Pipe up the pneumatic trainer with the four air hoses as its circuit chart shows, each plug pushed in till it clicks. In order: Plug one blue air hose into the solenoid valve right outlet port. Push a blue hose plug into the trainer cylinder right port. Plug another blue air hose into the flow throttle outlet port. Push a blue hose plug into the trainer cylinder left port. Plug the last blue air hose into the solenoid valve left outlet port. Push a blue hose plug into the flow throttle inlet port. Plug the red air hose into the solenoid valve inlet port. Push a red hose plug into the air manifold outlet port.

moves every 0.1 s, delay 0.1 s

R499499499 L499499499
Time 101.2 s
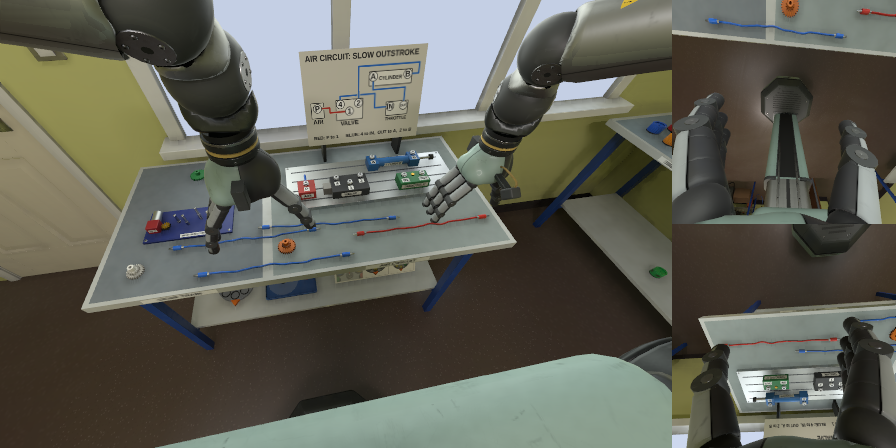C551 R568607350500600500401500483126t500425645i523574647m500574647r477574647e607500295 L469585318500600500599500517126t500576645i523426647m500426647r477426647e404492283

B503498500
B511492500
B521484500
B531476500
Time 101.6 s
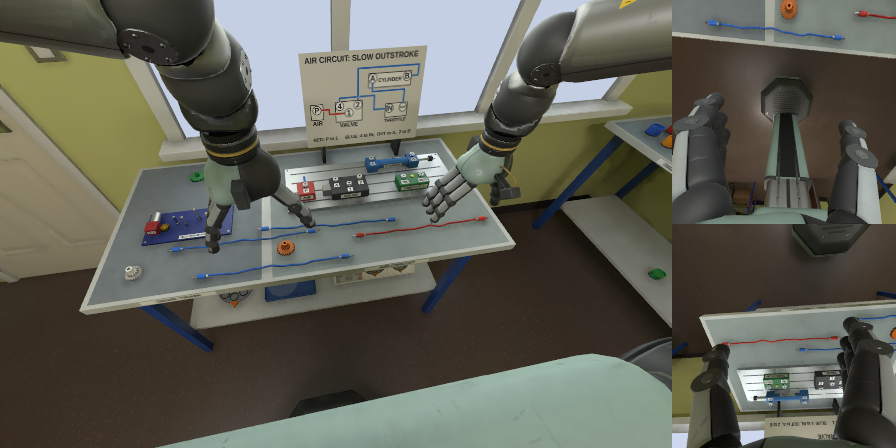C551 R568606351500600500401500483126t500425645i523574647m500574647r477574647e608500298 L469584319500600500599500517126t500576645i523426647m500426647r477426647e406492285

B539470500
B546465500
R502500500 B549462500
L500499496 B551461500
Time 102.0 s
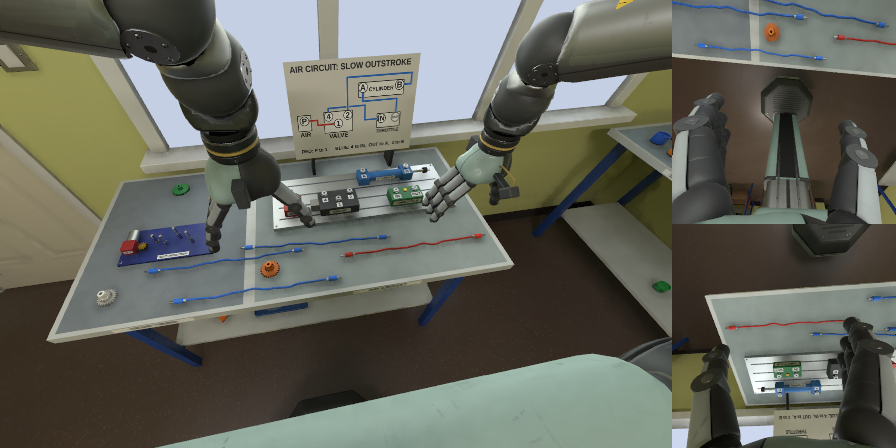C551 R568607350500600500401500483126t500425645i523574647m500574647r477574647e607500295 L469585319500600500599500517126t500576645i523426647m500426647r477426647e405492283

B549463501
B545466500
B539470500
B532476500
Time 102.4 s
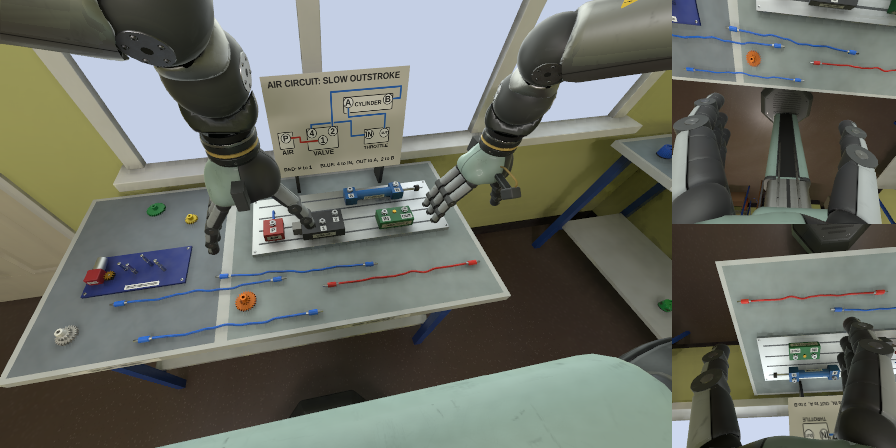C551 R567607349500600500401499483126t500425645i523574647m500574647r477574647e607500294 L468585317500600499599501517126t500576645i523426647m500426647r477426647e404492281

B523482500
B512490500
hold
hold
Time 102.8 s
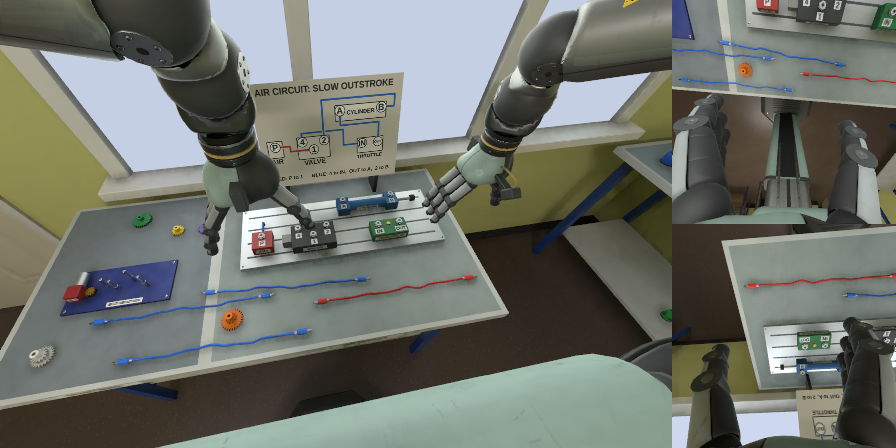C551 R567607349499600500401499483126t500425645i523574647m500574647r477574647e607500293 L468585317500600499599501517126t500576645i523426647m500426647r477426647e403492281

hold
hold
hold
hold
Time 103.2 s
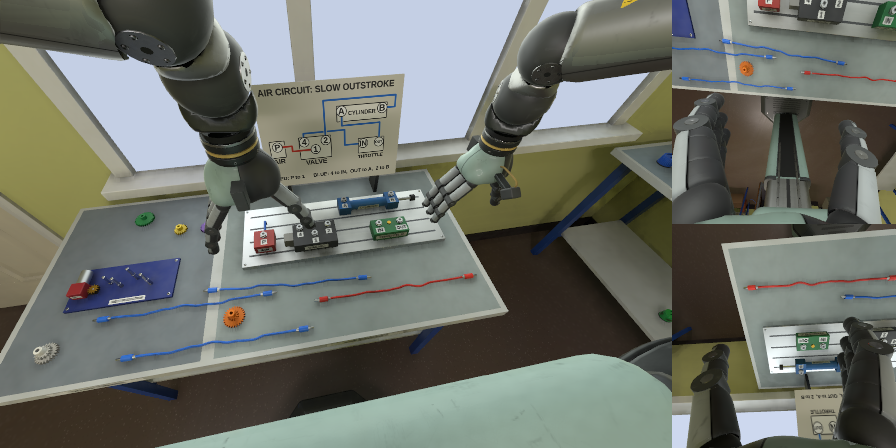C551 R568607350500600500401500483126t500425645i523574647m500574647r477574647e608500295 L469585318500600500599500517126t500576645i523426647m500426647r477426647e405492283

hold
hold
hold
hold
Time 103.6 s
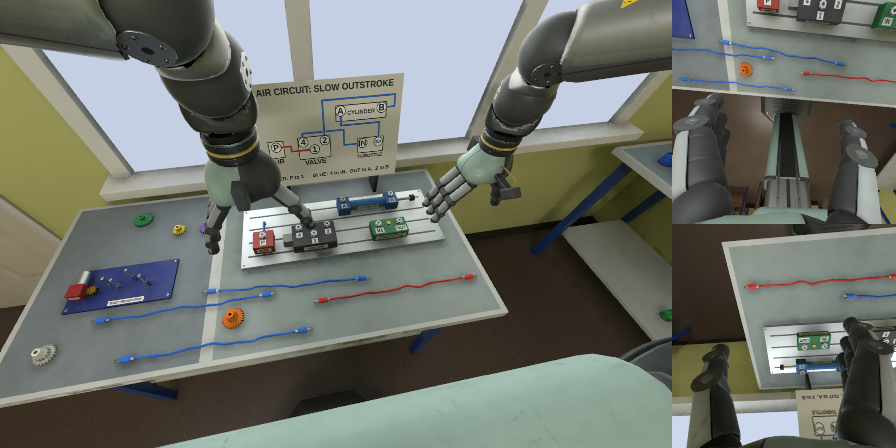C551 R568607350500600500401500483126t500425645i523574647m500574647r477574647e607500295 L469584318500600500599500517126t500576645i523426647m500426647r477426647e404492283

Li500498499r500498499
Li500491496r500491496
Li500483491r500483491
Li500481489r500481489
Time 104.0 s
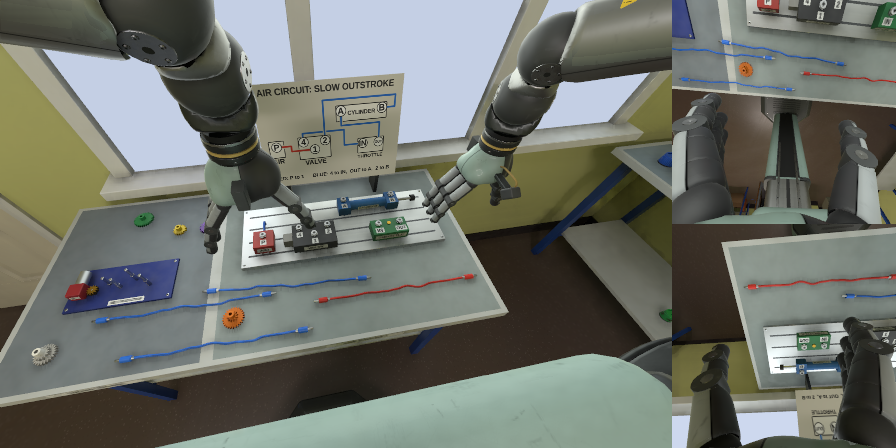C551 R568607350500600500401500483126t500425645i523574647m500574647r477574647e607500295 L469585318500600500599500517126t500576645i523418643m500426647r477418643e404492283

Li500481487r500481487
Li500486490r500486490
Li500492494r500492494
hold
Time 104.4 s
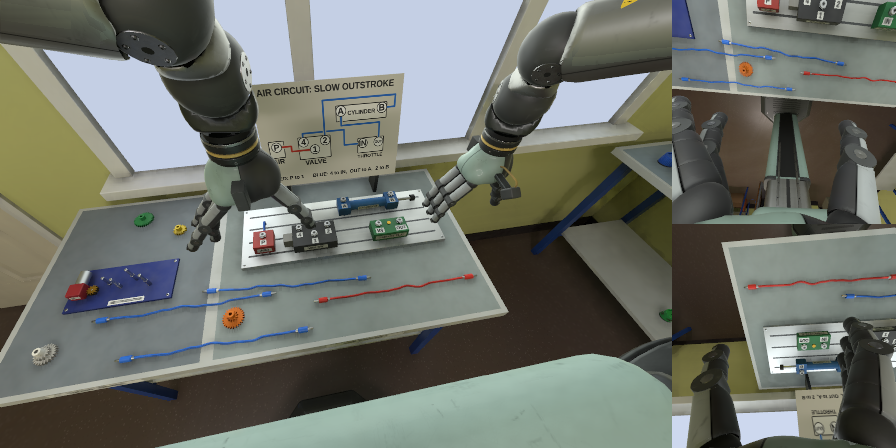C551 R568607350500600500401500483126t500425645i523574647m500574647r477574647e607500295 L469585318500600500599500517126t500576645i523397629m500426647r477397629e405492283

hold
hold
L500500499500499500500
L502502499500497499500
L505503500500495498500
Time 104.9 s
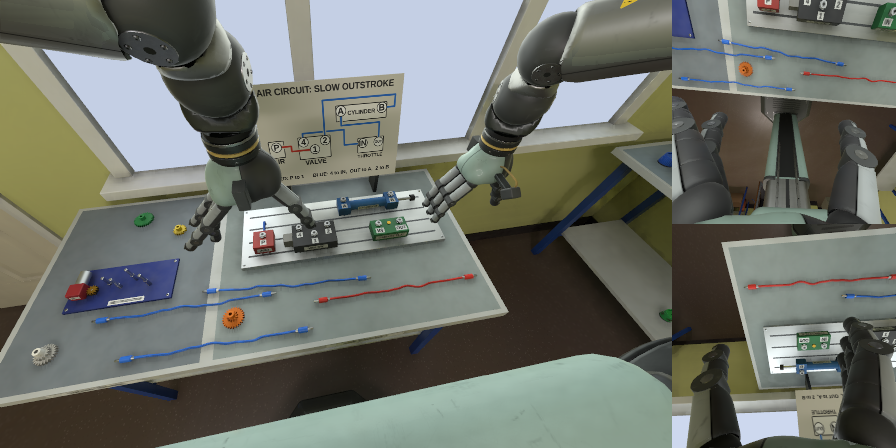C551 R568607350500600500401500483126t500425645i523574647m500574647r477574647e607500295 L469585318500600499598500519126t500576645i523398629m500426647r477398629e405492283

L507504501500492497500
L509506503500490496500
L511508503499488496500e498515513
L513508503498485495500
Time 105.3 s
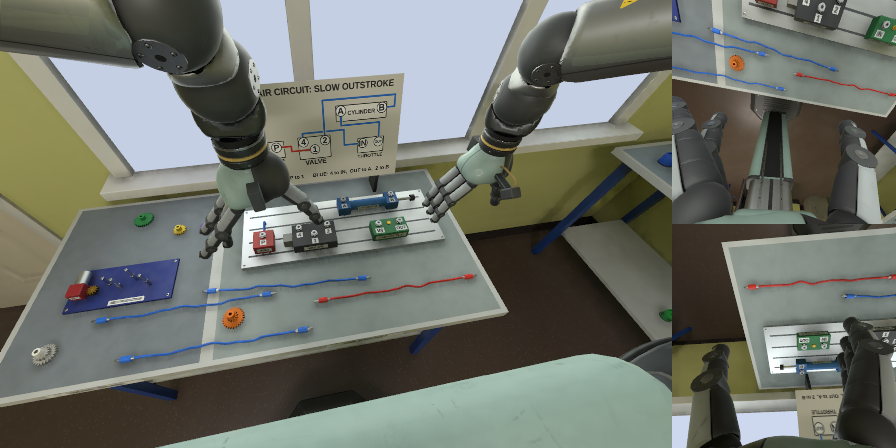C551 R568607350500600500401500483126t500425645i523574647m500574647r477574647e607500295 L474588320505600499594495533126t500576645i523398629m500426647r477398629e404497287

L516509504498483494500
L517510504498481494500e498521516
L519511503497479493500
L520513504495476492500
